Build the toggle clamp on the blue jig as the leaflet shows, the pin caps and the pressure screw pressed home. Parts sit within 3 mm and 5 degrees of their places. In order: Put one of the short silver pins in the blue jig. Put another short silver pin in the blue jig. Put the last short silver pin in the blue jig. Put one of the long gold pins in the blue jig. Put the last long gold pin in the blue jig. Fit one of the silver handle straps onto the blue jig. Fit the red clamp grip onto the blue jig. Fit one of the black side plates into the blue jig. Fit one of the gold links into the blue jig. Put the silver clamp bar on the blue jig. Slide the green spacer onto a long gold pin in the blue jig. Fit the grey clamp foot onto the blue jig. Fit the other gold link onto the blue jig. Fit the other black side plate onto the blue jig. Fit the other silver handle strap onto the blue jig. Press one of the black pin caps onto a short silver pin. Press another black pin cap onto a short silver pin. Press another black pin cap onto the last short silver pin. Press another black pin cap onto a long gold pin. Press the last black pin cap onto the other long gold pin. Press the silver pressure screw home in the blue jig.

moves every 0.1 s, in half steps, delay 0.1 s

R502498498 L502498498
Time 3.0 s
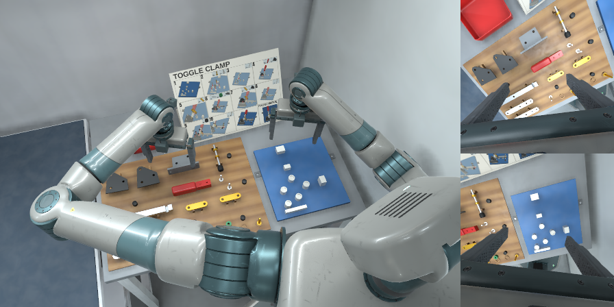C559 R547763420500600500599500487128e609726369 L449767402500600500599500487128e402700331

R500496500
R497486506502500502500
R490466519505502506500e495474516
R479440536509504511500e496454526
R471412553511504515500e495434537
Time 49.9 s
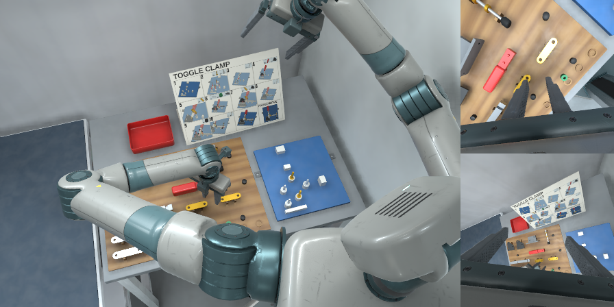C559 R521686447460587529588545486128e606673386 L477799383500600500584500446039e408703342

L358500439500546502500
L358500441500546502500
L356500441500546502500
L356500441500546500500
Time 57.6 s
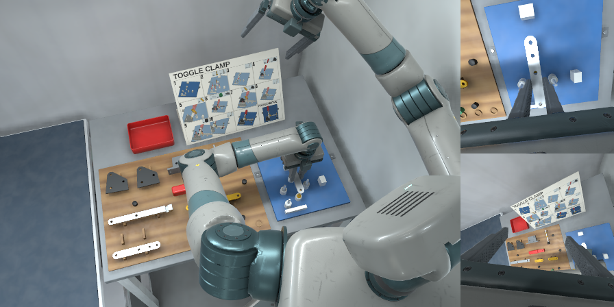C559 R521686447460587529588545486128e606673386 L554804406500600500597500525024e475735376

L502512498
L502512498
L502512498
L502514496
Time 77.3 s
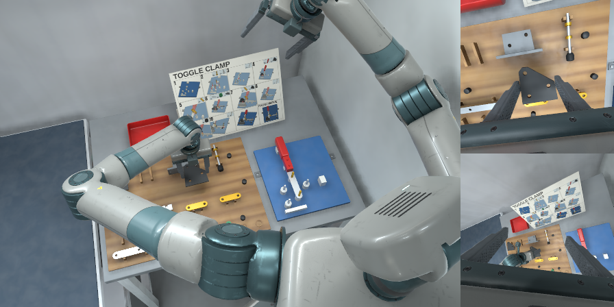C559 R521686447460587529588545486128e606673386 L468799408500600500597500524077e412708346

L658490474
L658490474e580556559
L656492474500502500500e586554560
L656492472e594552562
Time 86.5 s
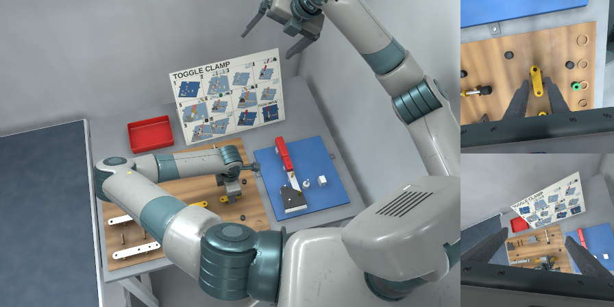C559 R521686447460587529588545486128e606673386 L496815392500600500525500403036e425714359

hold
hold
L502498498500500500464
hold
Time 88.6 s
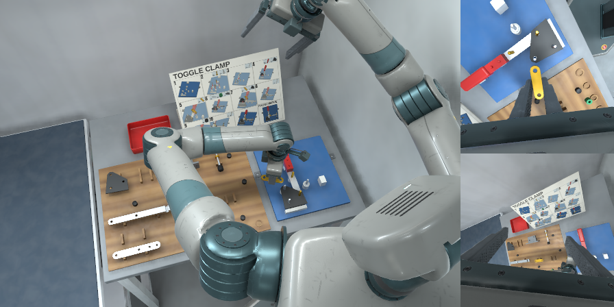C559 R521686447460587529588545486128e606673386 L535798402500600500478500402022e452714381

L629494528502544500500e625494549
L611500526502538500500
L580514517500526500500
L549524510500516498500
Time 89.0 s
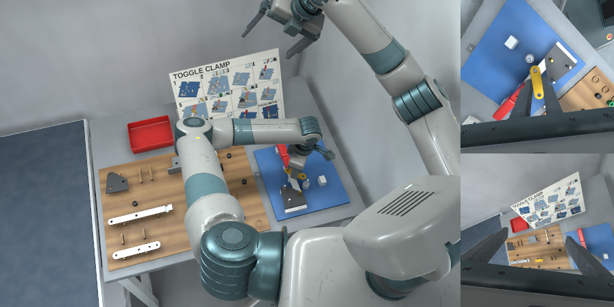C559 R521686447460587529588545486128e606673386 L555798407500600500456500410022e472714389

L524526504
L510522499
L504514498
L502510498
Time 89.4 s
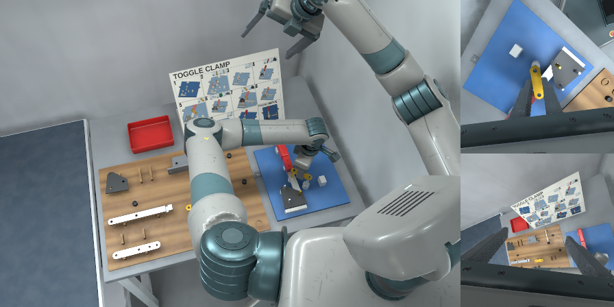C559 R521686447460587529588545486128e606673386 L559802408500600500452500412022e479716389

hold
hold
hold
hold
hold
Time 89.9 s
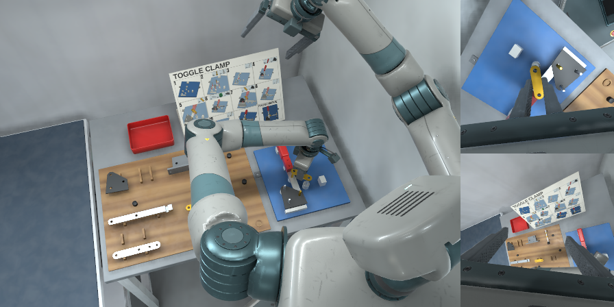C559 R521686447460587529588545486128e606673386 L559803408500600500452500412022e479716389

L500500498
L500504498
L500508498
L500510496
L502512496
L502512498
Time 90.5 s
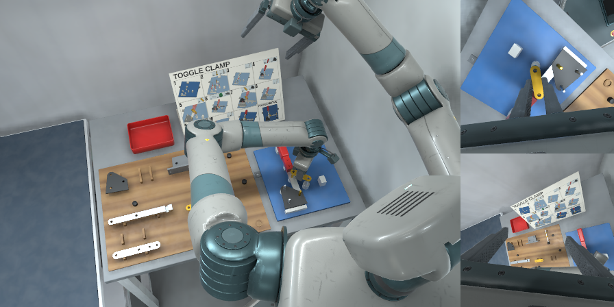C559 R521686447460587529588545486128e606673386 L559805408500600500452500412022e479717389

L502514498
L502514498
L502514498
L502512498
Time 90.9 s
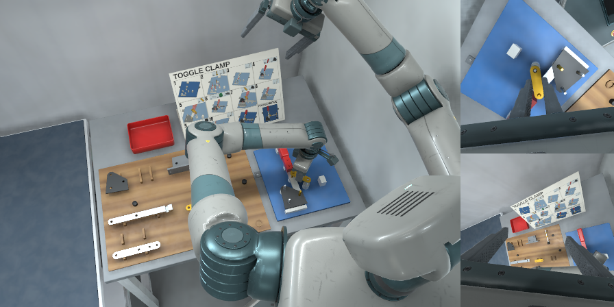C559 R521686447460587529588545486128e606673386 L559807408500600500452500412022e479718388

L502512498
L502512498
L502514498
L502514498
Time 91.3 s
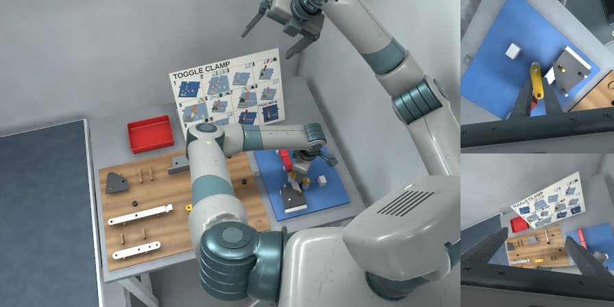C559 R521686447460587529588545486128e606673386 L559809408500600500452500412022e480719387

L502514498
L500514498
L500514496
L502512496
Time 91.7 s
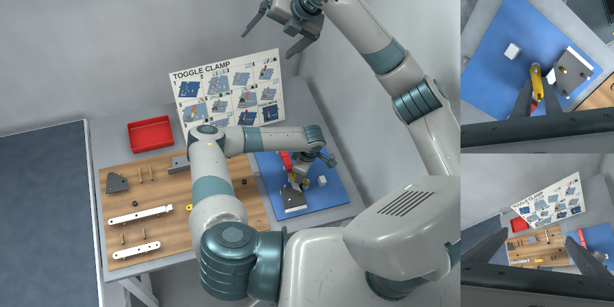C559 R521686447460587529588545486128e606673386 L559812408500600500452500412022e480721387

L502508498
L502506498
L502502498
hold
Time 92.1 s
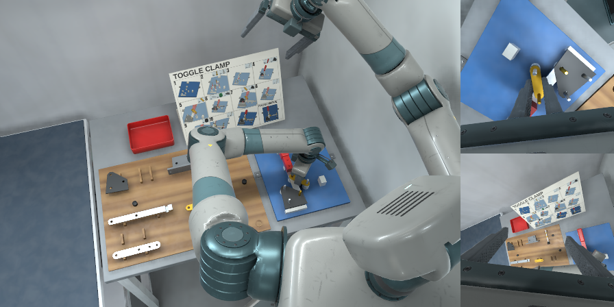C559 R521686447460587529588545486128e606673386 L559814408500600500452500412022e481722386

hold
L502500498500502502510
L502500498500502502508
hold
hold
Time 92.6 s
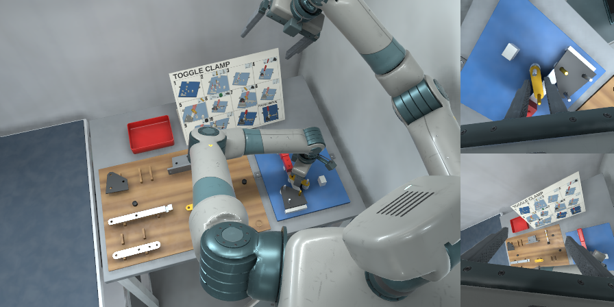C559 R521686447460587529588545486128e606673386 L559814408500600500451500413031e481722386

L500490498
L500480498
L498456498
L494428497500498500500
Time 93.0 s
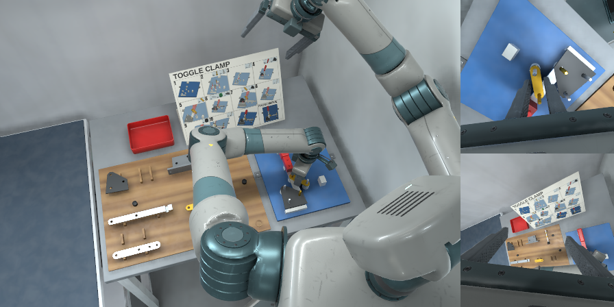C559 R521686447460587529588545486128e606673386 L559813408500600500451500413030e481721387

L471414491500494500500
L432418480500488500500
L395440471500484500506
L368464464500482500500e371470470
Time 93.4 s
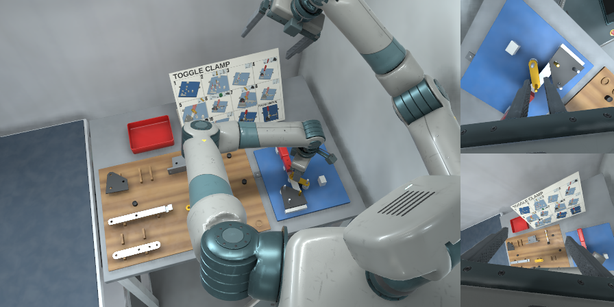C559 R521686447460587529588545486128e606673386 L555802407500600500453500412030e475716388

L358484463500480500500
L354494461498478500500
L352500461498478500500
L352500459498478500500
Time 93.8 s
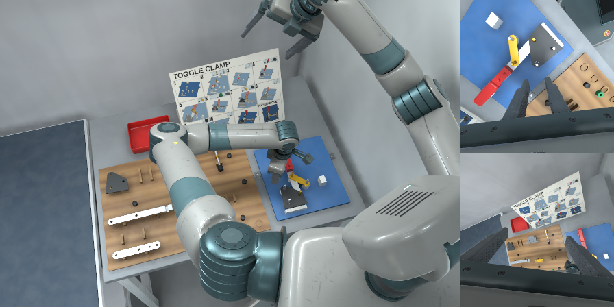C559 R521686447460587529588545486128e606673386 L534798403500600501463501407036e454712382

L352500461500478502500
L352500461500478502500
L352502461500478502500
L352500461500478500500
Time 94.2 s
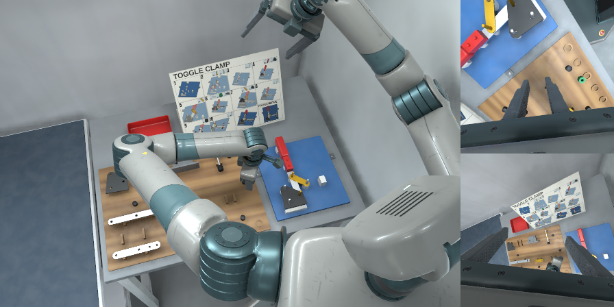C559 R521686447460587529588545486128e606673386 L511799397500600500474500403036e433708371

L352502459498478500500e397450409
L352500459498478500500
L352500459500478500500
L352500461500478500500
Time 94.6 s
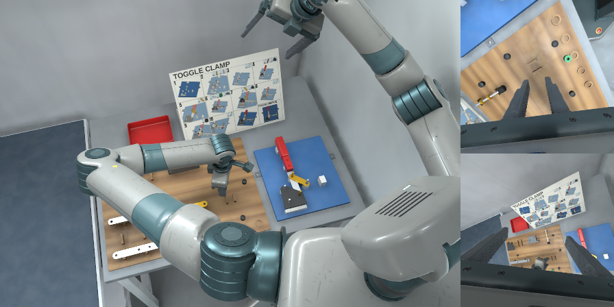C559 R521686447460587529588545486128e606673386 L487799392500600500486500401036e416701356

L352500461500478502500
L352500461500478502500
L352502461500478502500
L352500461500478500500
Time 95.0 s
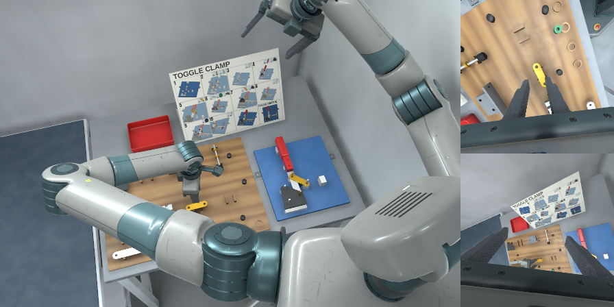C559 R521686447460587529588545486128e607673386 L464800386500600500498500400036e404693341

L350500461500478500500
L352500461500478500500
L350502461500478500500
L352502463500478502500
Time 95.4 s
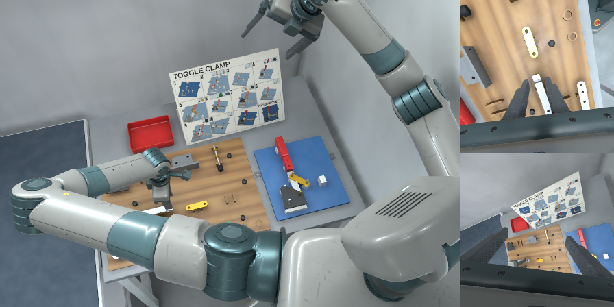C559 R521686447460587529588545486128e607673386 L441800381500600500510500400036e396683327

L360510465500478502500
L379524469500482502500
L409534476500486502500
L446538485
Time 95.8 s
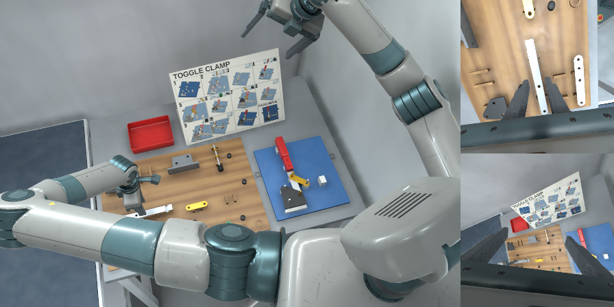C559 R521686447460587529588545486128e607673386 L419802376500600500521499402036e393677318

L475532490
hold
L500508498
hold
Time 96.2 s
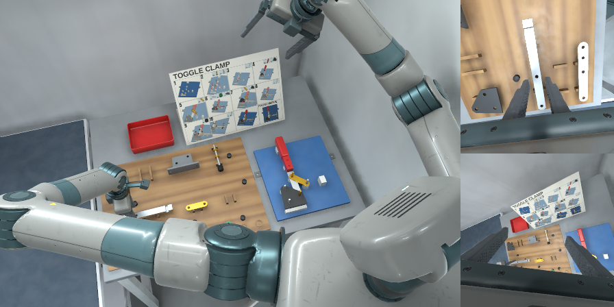C559 R521686447460587529588545486128e607673386 L412808374500600499524500403036e393678319

hold
hold
L502508498
L504518498
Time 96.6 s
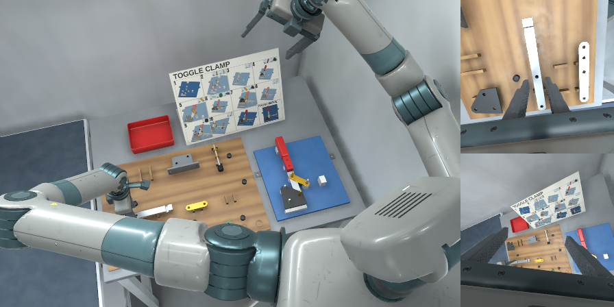C559 R521686447460587529588545486128e607673386 L412808374500600500525500403036e394678319

L504532498
L504540498502498500500
L502540498
L502536498
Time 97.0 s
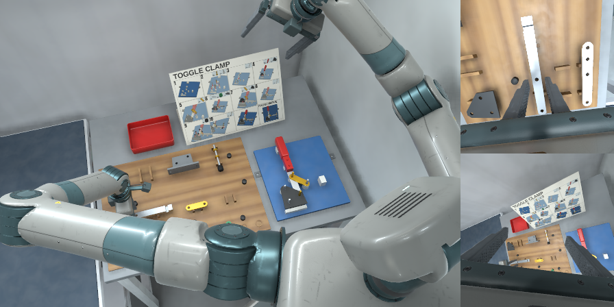C559 R521686447460587529588545486128e607673386 L412813374500600500525500403036e394681320

L502522496500500500500
hold
L502502498
L504500498500500500464
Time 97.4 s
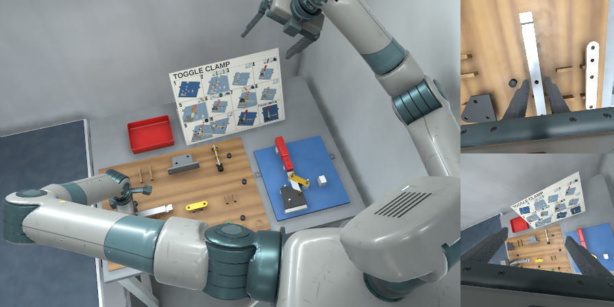C559 R521686447460587529588545486128e607673386 L412817374500600500525500403036e395684322

hold
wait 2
L502496498
L502486498
L504470498
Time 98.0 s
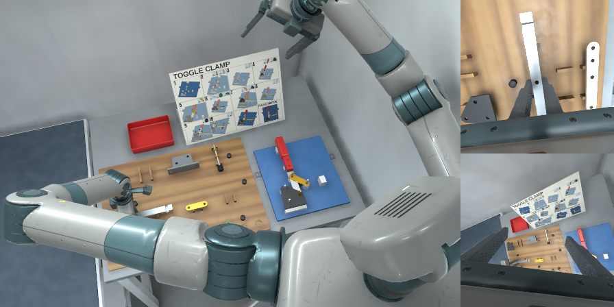C559 R521686447460587529588545486128e607673386 L412817374500600500525500403022e395684322

L510440499
L522414502
L553404509
L590414516
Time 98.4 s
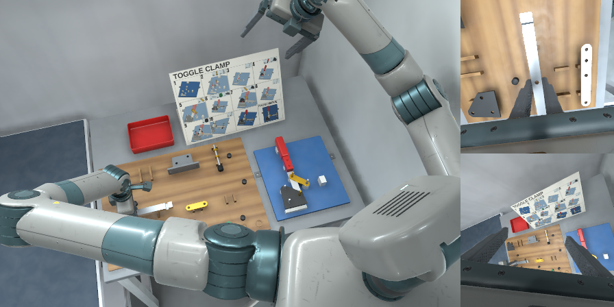C559 R521686447461587529588545486128e607673386 L413809374500600500525500403022e394680320

L621438523
L639462527e514526547
L649480529
L651486530
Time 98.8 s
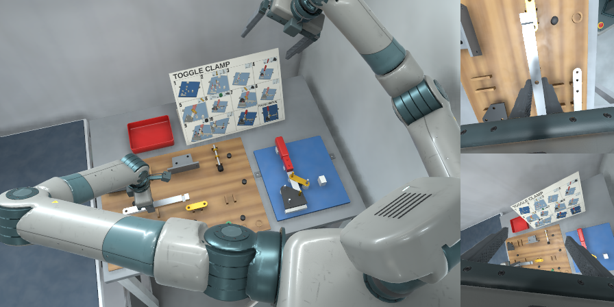C559 R521686447460587529588545486128e607673386 L434800379499600500526500403022e395681324

L651490528
L651490528
L651492528
L653492528e557560595
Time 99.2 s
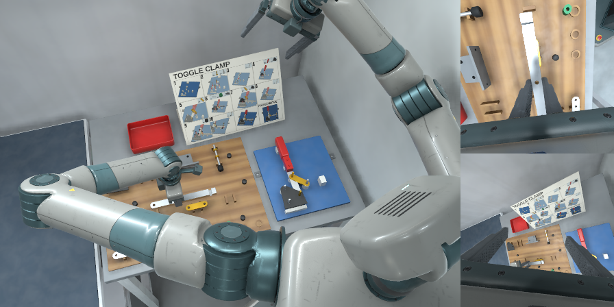C559 R521686447460587529588545486128e607673386 L454800383499600500526500403022e399687333

L653492530
L653490530
L653492528
L653492528
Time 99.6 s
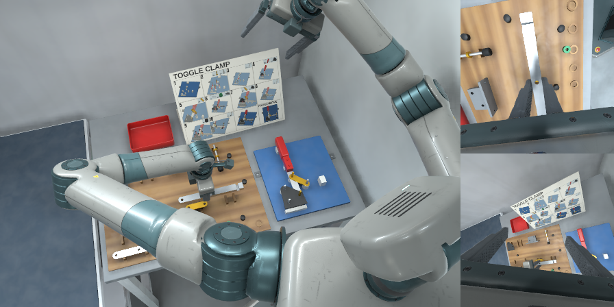C559 R521686447460587529588545486128e607673386 L478799387499600500526500403022e409697347

L653492526
L653490528502500498500
L651490528e611544590
L651490528
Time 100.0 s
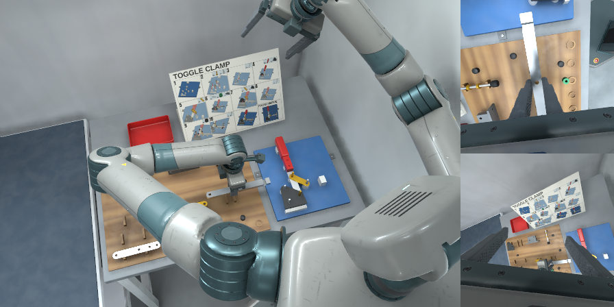C559 R521686447460587529588545486128e606673386 L501799392500600500526500403022e423707362

L653492528
L653492528
L653490528
L653490528
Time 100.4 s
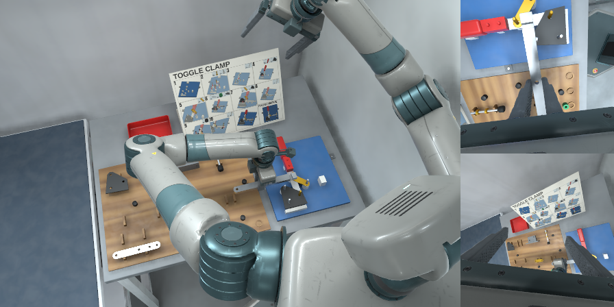C559 R521686447460587529588545486128e606673386 L524799397500600500526500403022e442713375

L651492526
L651492526
L645496525e639512544
L633500524
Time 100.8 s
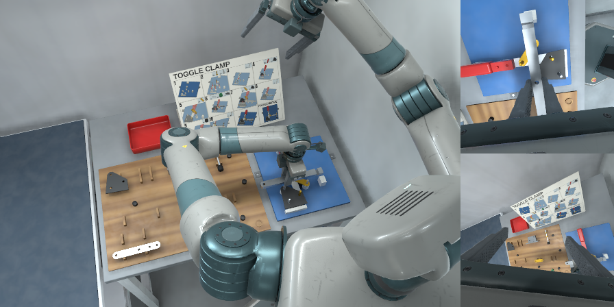C559 R521686447460587529588545486128e606673386 L548798401500600500526500403022e463718383

L602512517
L567524510
L536526503
L516520501
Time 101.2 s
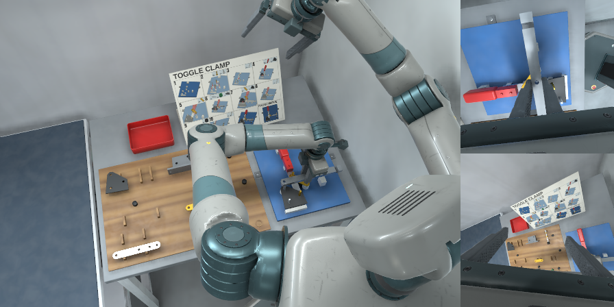C559 R521686447460587529588545486128e606673386 L563801404500600500526500403022e480720387

L506512499
L502506498
L502502498
hold
